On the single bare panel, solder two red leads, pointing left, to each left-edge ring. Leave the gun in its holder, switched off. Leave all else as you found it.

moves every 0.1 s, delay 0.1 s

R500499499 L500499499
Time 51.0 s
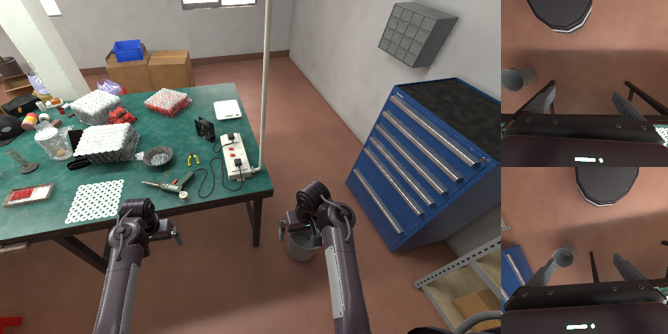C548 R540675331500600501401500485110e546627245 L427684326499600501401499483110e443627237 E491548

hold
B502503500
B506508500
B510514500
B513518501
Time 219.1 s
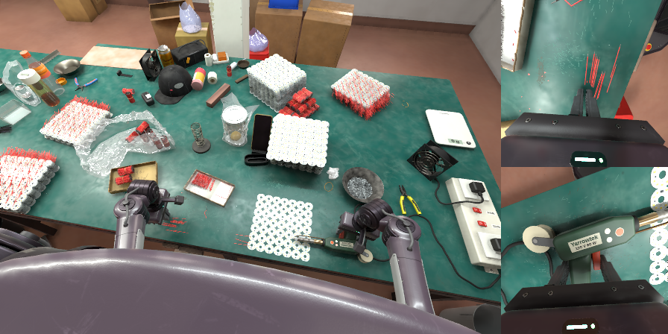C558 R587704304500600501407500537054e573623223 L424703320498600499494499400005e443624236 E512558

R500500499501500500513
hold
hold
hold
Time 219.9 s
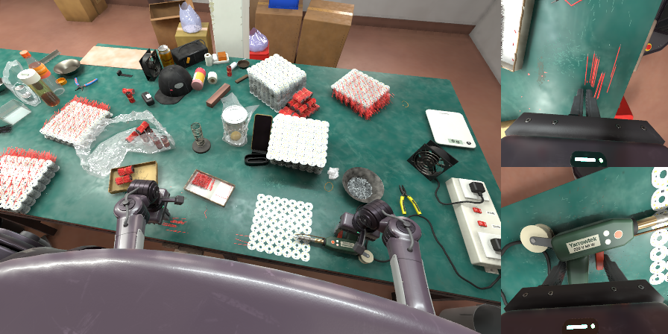C558 R587705304500600501407500537067e573623222 L424703320498600499494499400005e443624236 E512558

hold
R500499499500500500460
R500499499500500500460
R500499499500500500460
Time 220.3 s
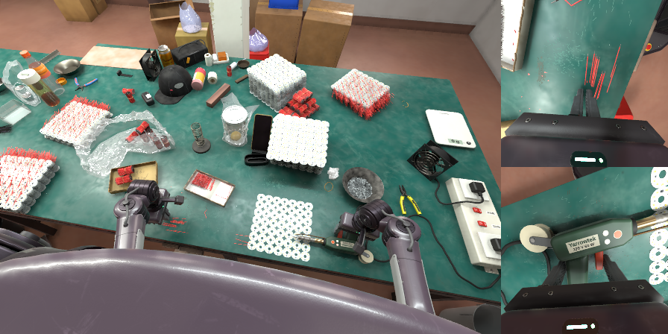C558 R587704304500600501407500537067e573623222 L424703320498600499494499400005e443624236 E512558

hold
R500499500500500500490
R499499500500500500490
R499499500500500500490
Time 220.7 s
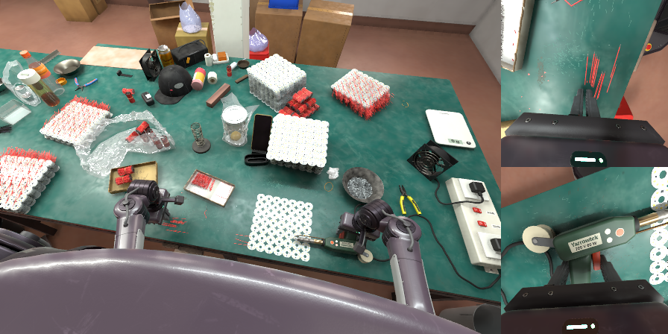C558 R587704304500600501407500537054e573623222 L424703320498600499494499400005e443624236 E512558

R500499499500500500490
hold
hold
hold
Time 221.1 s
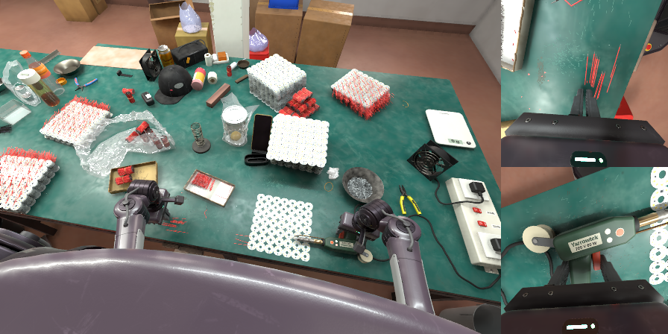C558 R587704304500600501407500537054e573623222 L424703320498600499494499400005e443624236 E512558

hold
hold
hold
R500496499 L500501499
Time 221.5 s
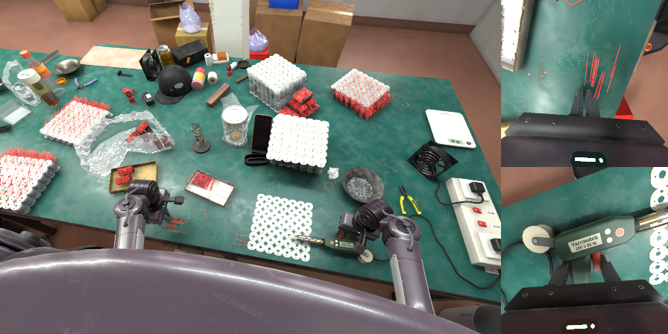C558 R587704304500600501407500537054e573623222 L424703320498600499494499400005e443624236 E512558

R500493499 L500503499
R500488499 L501503499
R499484499501499499500 L503502499
R493480504507497497500 L504501498
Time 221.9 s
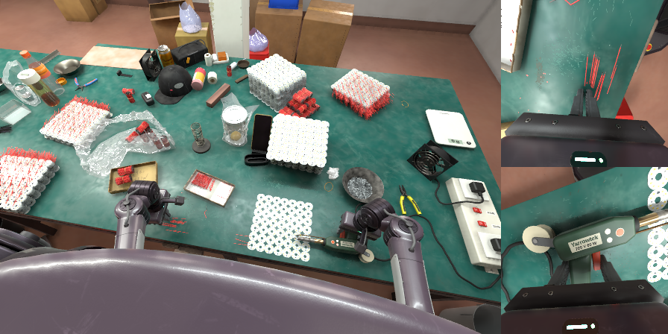C558 R587702304500600501407500537054e571623222 L424704320498600499494499400005e443624236 E512558

R488479509513495494500 L505500498
R486479510516494493500 L507500498
R485479509516494493500 L508500498
R485479509516494493500 L509500499
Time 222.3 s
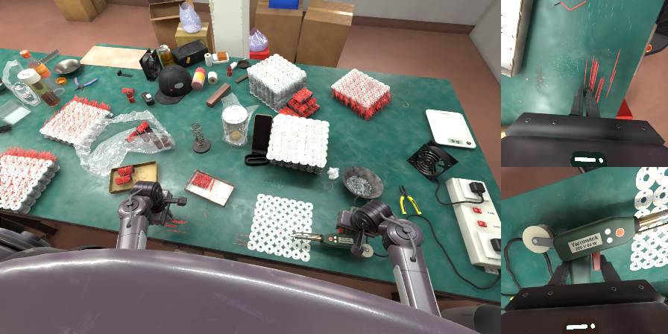C558 R583693308507598518405501531054e577621212 L426704320498600499494499400005e443623235 E512558

R484480508516494493500 L508500499
R482481507516494493500 L507500498
R481481506516494493500 L506500498
R482481504516494493500 L504501499500500499500
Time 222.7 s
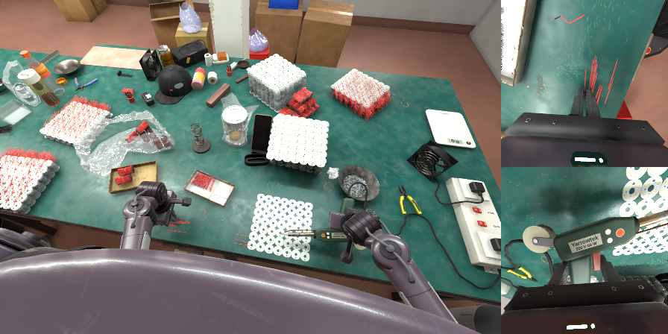C558 R575684312515590542403505523054e595611206 L429704319498600499494499400005e443623234 E512558

R482482502517494493500
R481483501517495493500
R479483500516495493500
R479484498516495493500
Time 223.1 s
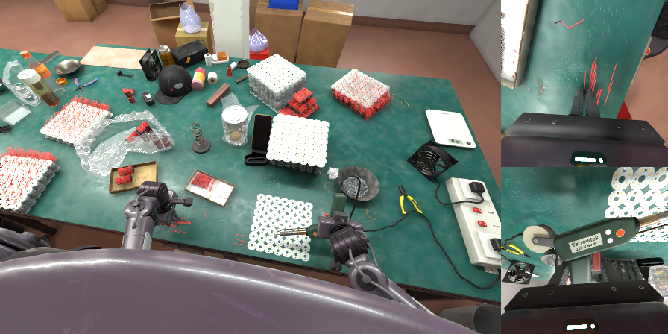C558 R567677313519574565402511516054e604606210 L430704319499600499494499400005e443623234 E512558

R480486497516495493500
R481488495516495492500
R480488494516495492500
R479490493516495493500
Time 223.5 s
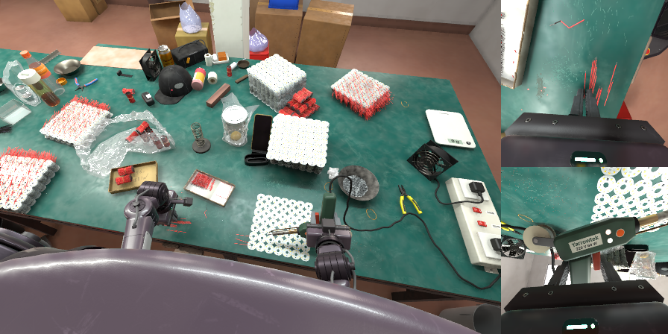C558 R558670312519554582402518511054e599610209 L431704319499600499494499400005e444623234 E512558

R479491493516495493500
R478492493516494493500
R479493493515494494500
R487495495509497496500
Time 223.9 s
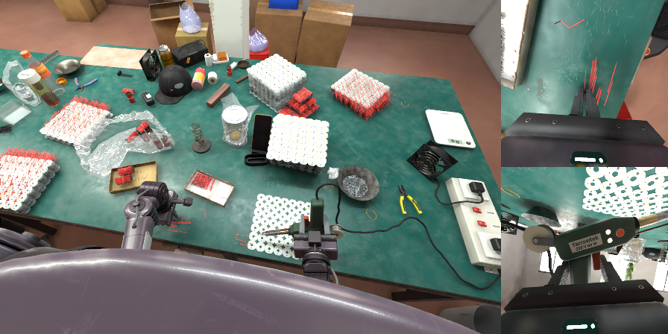C558 R548666309517530594404527509054e592614208 L431704319499600499494499400005e444623235 E512558

hold
hold
hold
hold
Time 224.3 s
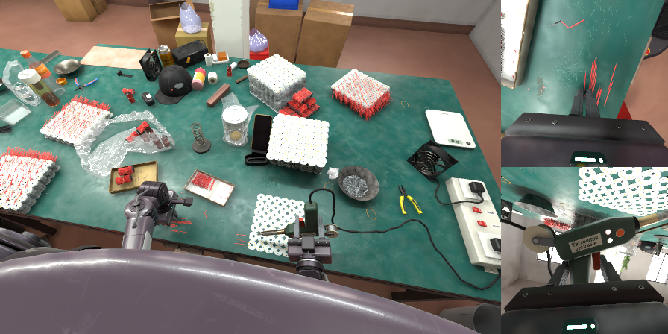C558 R545665308515522596405529508054e590615208 L431704319499600499494499400005e444623235 E512558

hold
hold
L499501499
L497501499501500500495
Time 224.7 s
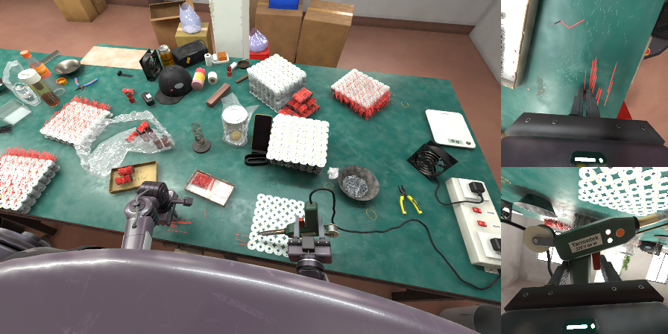C558 R545665308515522596405529508054e590615208 L431704319499600499494499400005e444623235 E512558

hold
L497501499500500500500
hold
L498500501
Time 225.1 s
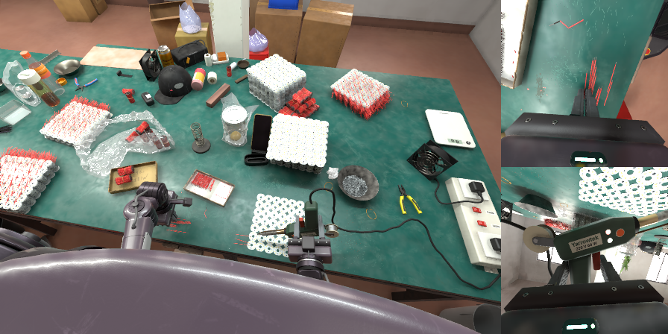C558 R545665308515522596405529508054e589615208 L430704319499600499494499400001e444623235 E512558

R497501500 L499497501
R496503501501499499500 L501492500
R495503501 L513488496
R495503500 L526488493
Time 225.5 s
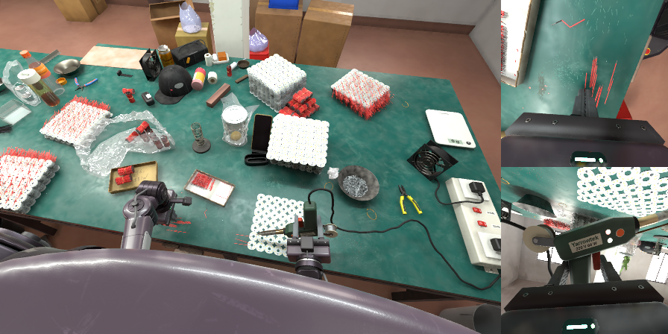C558 R544666309515521597405530508054e589616208 L430703319499600500494500400001e445623234 E512558

R495503500 L536492492501502502500
R496504500499500499500 L542496491501505504500
R496504500 L544499491501505504500
R495503500 L544500492501505504500
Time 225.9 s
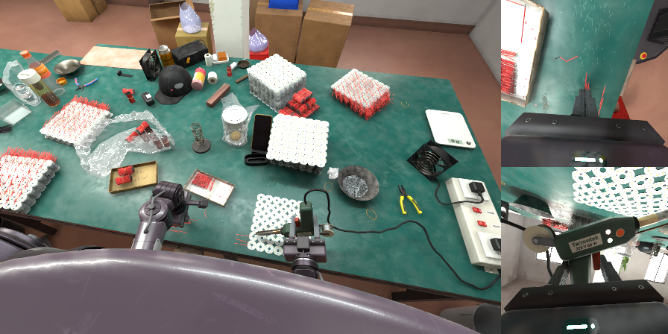C558 R542668309515522596405530508054e586617209 L445699316496600501490500401001e441622229 E512558

R497502500 L545498492500506504500
L545496492500505503500
L547497490501505503500
L547497489501505503500
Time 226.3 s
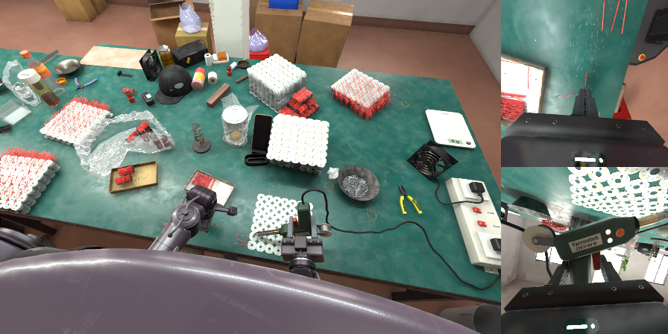C558 R541670310515522596405531508054e585618209 L466699313490599502482500402001e432622233 E512558

L546497489501505504500
L543498489501505504500
L531501492500504502500
L519504495
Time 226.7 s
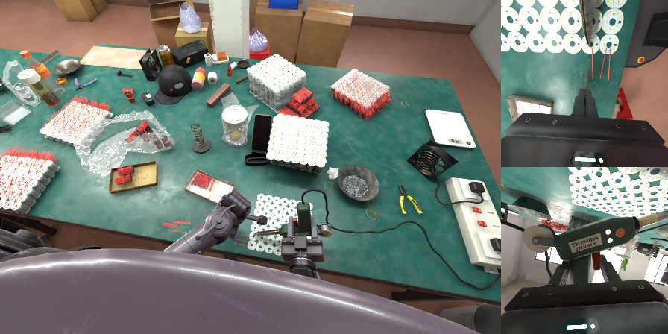C558 R541670310515522596405531508054e585618209 L486698308483599505475500403001e430623245 E512558

R499498499501499499500 L510506497500500499500
L503505499
L500504499
L500503499
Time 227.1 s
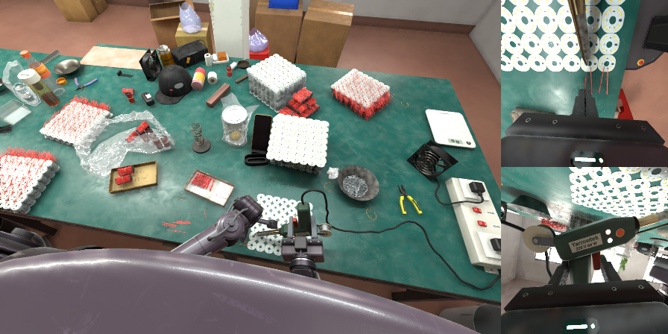C558 R541669310514521597405531507054e585617209 L491700307483598505473500404001e433623248 E512558

hold
hold
hold
R498499500 L500502499
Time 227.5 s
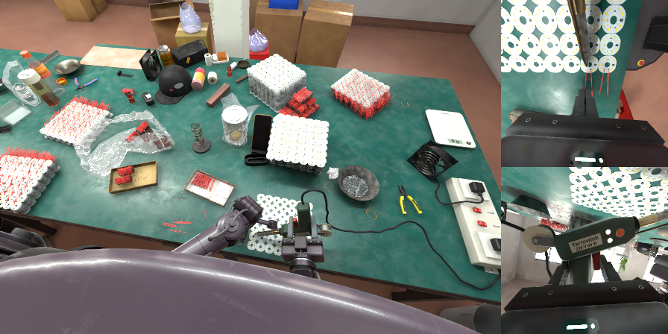C558 R541669310514521597405531507054e585617209 L491701307484599504473500404001e433623247 E512558

R496500502 L501504498
R496501501 L501504498e499499503
R498502500 L500502499
R499503499500500500500
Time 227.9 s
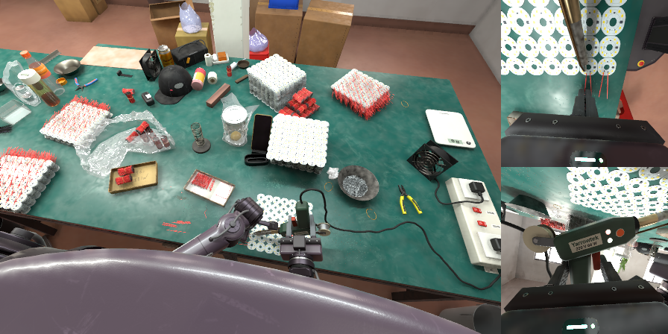C558 R540670310514521597405531507054e584618210 L492703307484599505473500404001e433623248 E512558

R499503499 L500500499
R499501498
hold
hold
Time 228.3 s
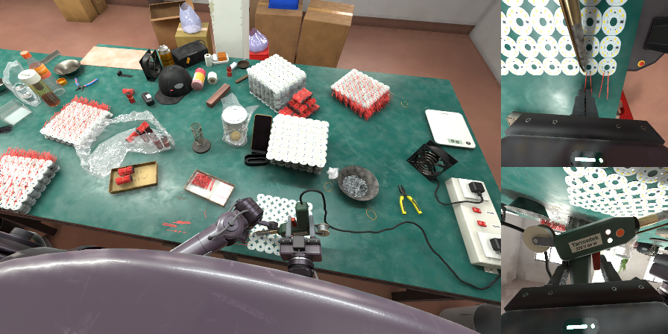C558 R540671310514521597405530507054e583618210 L492703307484599505473500404001e433623248 E512558

hold
hold
hold
hold
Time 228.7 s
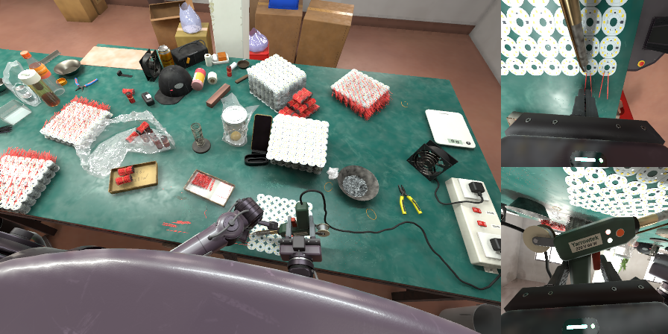C558 R540671310514521597405530508054e583618210 L492703307484599504473500404001e433623248 E512558

hold
hold
R499497499
R500495498
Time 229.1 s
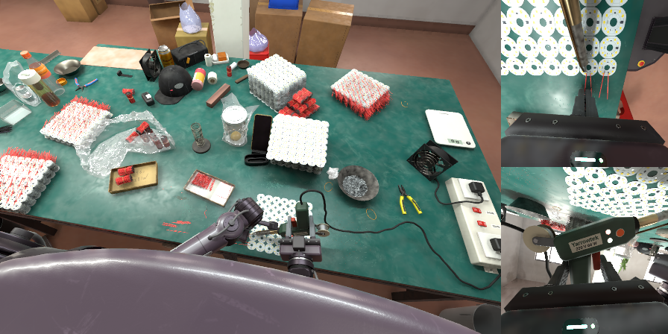C558 R540671310514521597405530507054e583618210 L492703307484599504473500404001e433623248 E512558

R500495498
R499497498
R499499499
R499501499
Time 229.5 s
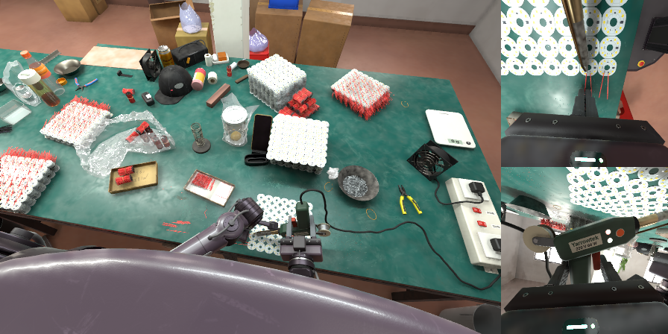C558 R540670310514522597405531507054e584618209 L492703307484599504473500404001e433623248 E512558

R499502500
R499502500
R499502499
R499501499
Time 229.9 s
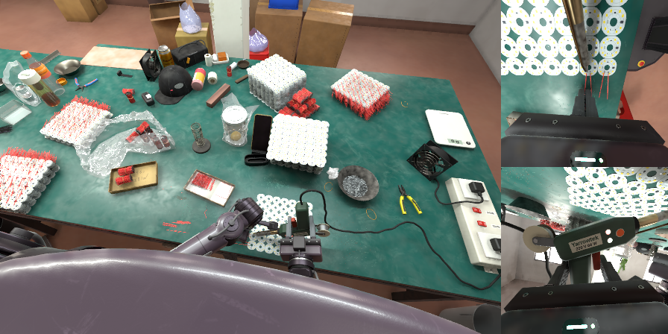C558 R540671310514522597405530507054e584618210 L492703307484599505473500404001e433623248 E512558

hold
hold
hold
hold
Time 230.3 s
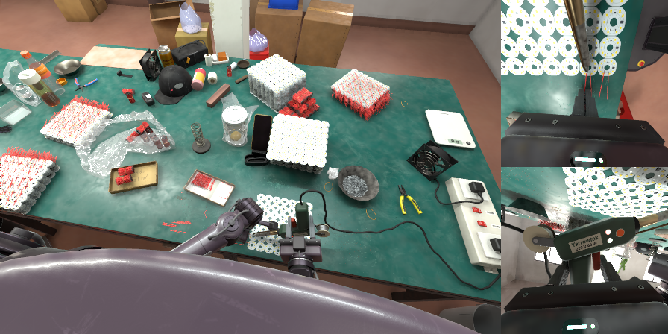C558 R540671310514522597405530507054e584618209 L492703307484599505473500404001e433623248 E512558

hold
hold
hold
R500496499
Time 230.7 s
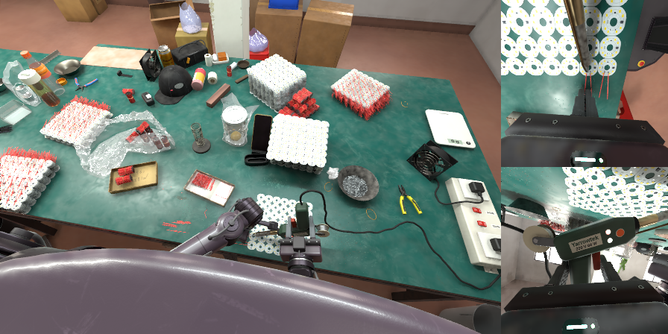C558 R540671310514522597405530507054e584618209 L492703307484599505473500404001e433623248 E512558

R501494499
R500495500
R499497500
R499499500
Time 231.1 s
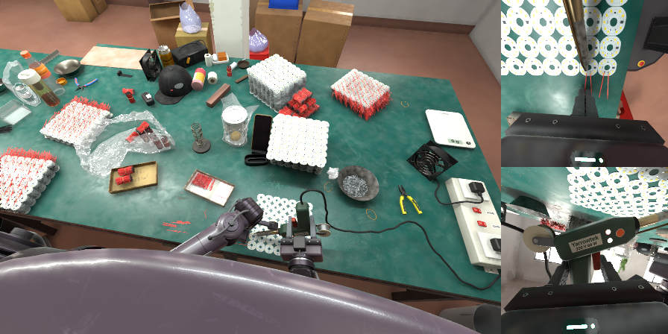C558 R540670310514522597405531507054e584618209 L492703307484599504473500404001e433623248 E512558

R499501500
R499502500
R499503499
hold
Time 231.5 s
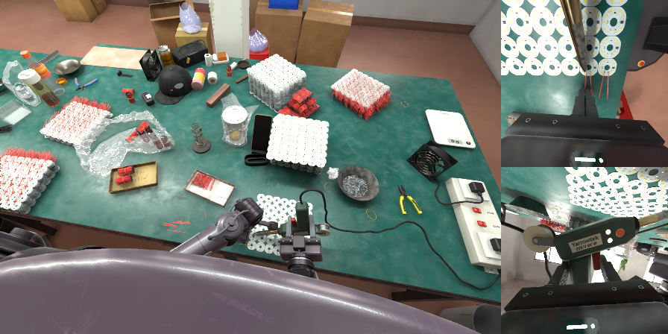C558 R540671310514522597405530507054e584618209 L492703307484599504473500404001e433623248 E512558

hold
hold
hold
hold
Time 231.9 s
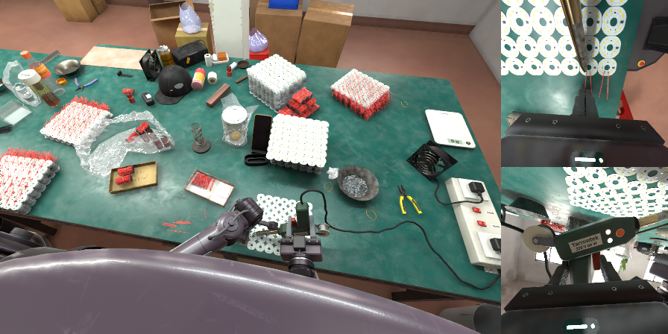C558 R540671310514522597405529507054e583618210 L492703307484599505473500404001e433623248 E512558

hold
hold
hold
hold
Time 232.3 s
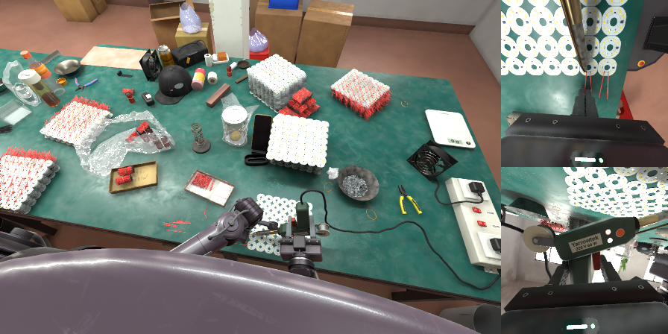C558 R540671310514522597405529507054e583618210 L492703307484599505473500404001e433623248 E512558

hold
hold
hold
R500498499
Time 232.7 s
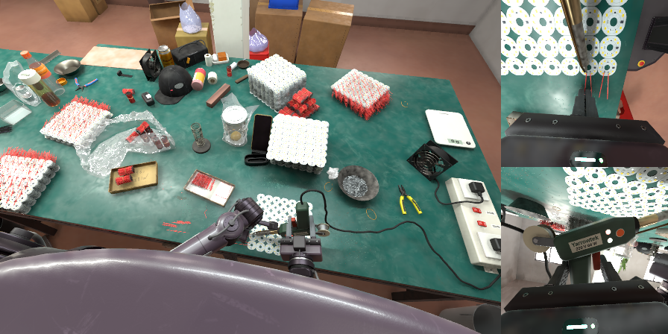C558 R540671310514522597405529507054e584618210 L492703307484599505473500404001e433623248 E512558

R502495499 L499500499
R505492498e508497502
R506491498 L499501500
R504494498
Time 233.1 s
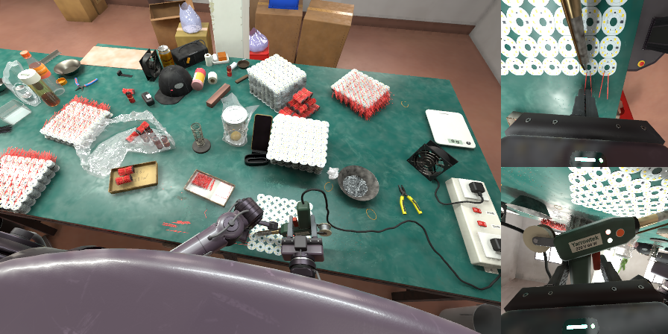C558 R541670310514522597405531507054e585617210 L492703307484599505473500404001e433623248 E512558

R502497499
hold
hold
hold
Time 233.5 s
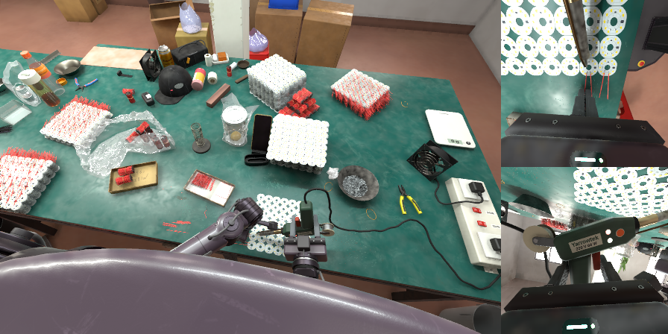C558 R542668310514522597405531507054e587617209 L492703307484599504473500404001e433623248 E512558

L499498500
L499496500
L498496500
L497497500
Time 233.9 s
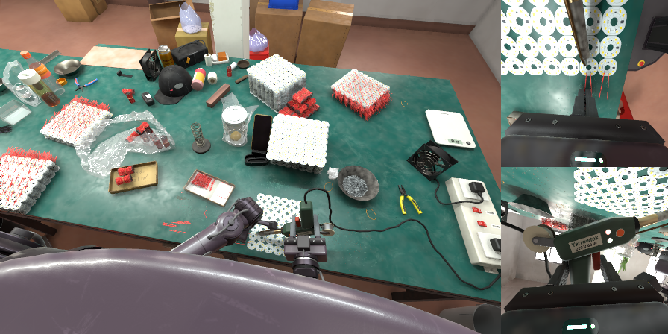C558 R542668310514522597405531507054e587617209 L492703307484599504473500404001e433623248 E512558

hold
R499499499
L499500499
hold
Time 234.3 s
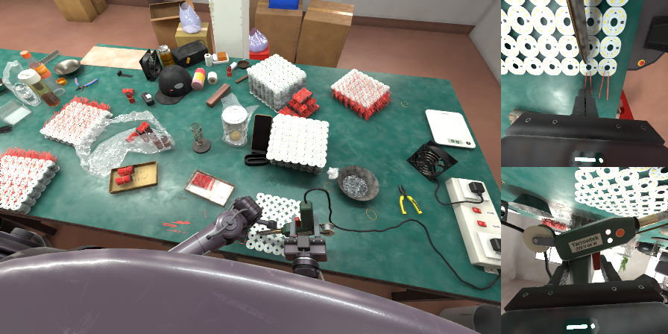C558 R542668310514522597405531507054e587617209 L491702307484599505473500404001e433623248 E512558

hold
hold
hold
hold
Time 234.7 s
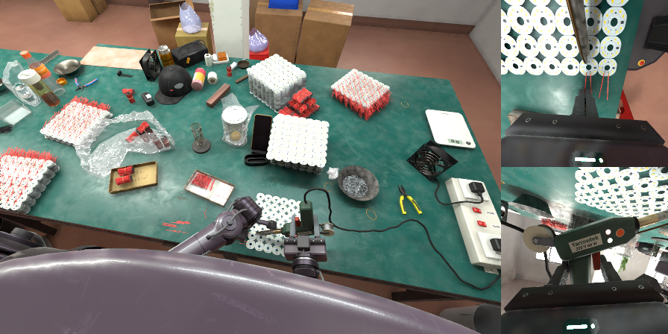C558 R542668310514522597405531507054e587617209 L491702307484599505473500404001e433623248 E512558

L502502498
L503505498500500500514
L503503499500500500506
hold
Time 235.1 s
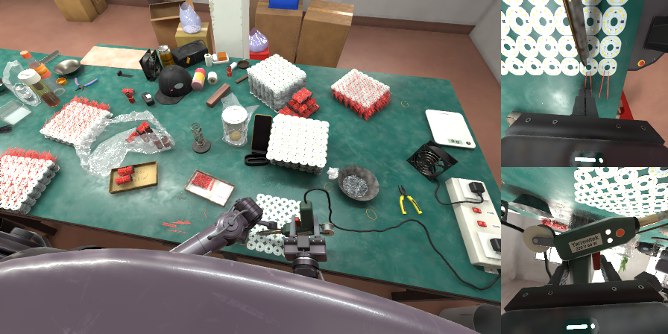C558 R542668310514522597405531507054e587617209 L491703307483599504473500404001e433623248 E512558

hold
hold
R499499504 L499495499
R499500508 L495490499
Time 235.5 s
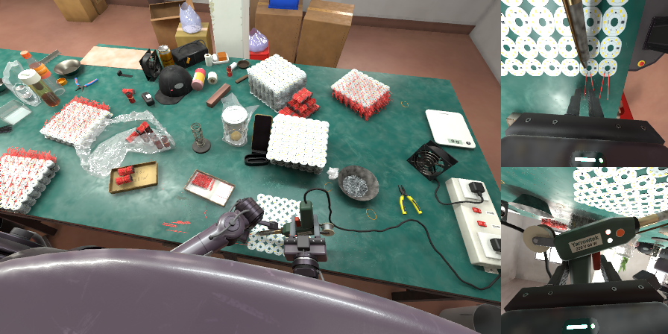C558 R542668310514522597405531507054e587617209 L492704307483599504473500404008e434623248 E512558

R499501509 L480488501
R498501508 L465488503
R497500508 L456493504500500498500
R497499507 L453499504499499497500
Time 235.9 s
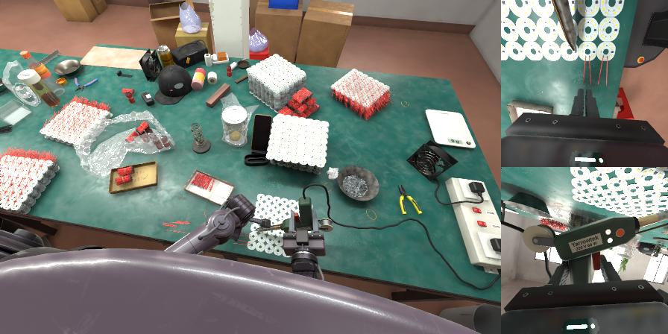C558 R542669314514522597405531507054e585618211 L484699308484599504473500404003e428622244 E512558

R499499504 L452502505499499497500
L452503506500499497500
R500499499 L453502506500498497500
L455501506499498497500
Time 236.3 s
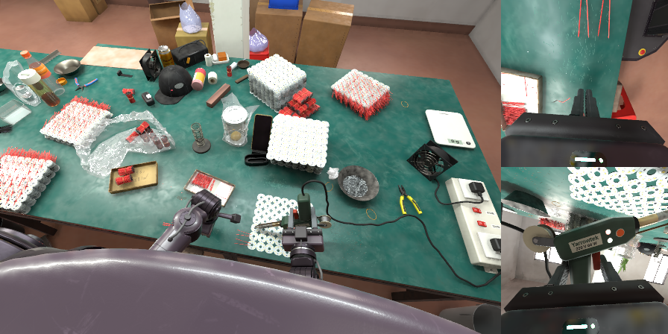C558 R542669316514522597405531507054e585618213 L463699310489599503475500403003e429620231 E512558

L454500506499499497500
L452500505499499498500e516503498
L451500504499498498500e515504505
L452501504499498497500e516504511
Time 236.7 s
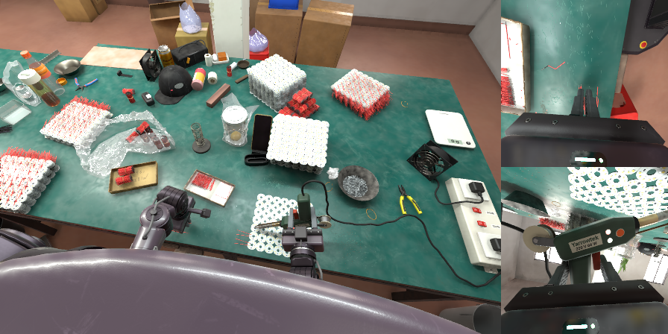C558 R542669316514522597405531507054e585618213 L442700313494600501477500403003e437621226 E512558

L454502504499499497500
L458502505500499497500
L470504503
L483505501
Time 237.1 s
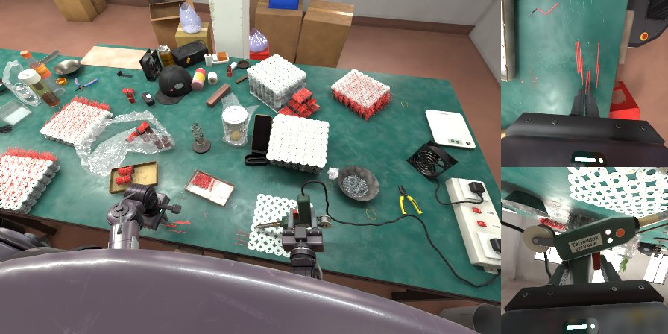C558 R542669316514522597405531507054e585618213 L421701316499600500478500402003e444623233 E512558

L491504499
L497503499
L499503499
hold
